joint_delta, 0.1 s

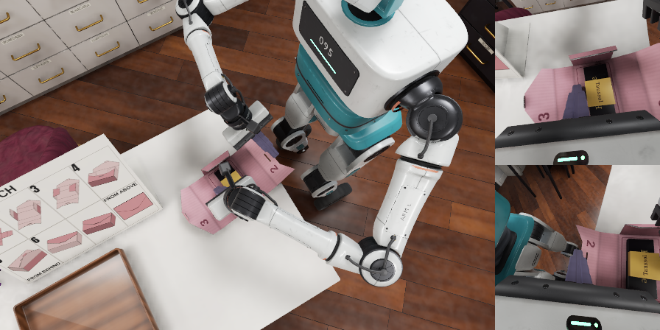R joints 63 25 -78 109 -88 74 -17, 289 55 888, -33 45 -83, 94 16 -29, 0. L joints 54 40 -64 103 -109 70 -28, 483 74 858, 17 -44 -88, -98 -16 -11, 0. Torso joints 374. Base. Camera 482 313 1793, -11 -27 -95, -88 48 -3

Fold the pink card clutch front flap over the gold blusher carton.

R517494513481509510493500 L499495497491511507499501
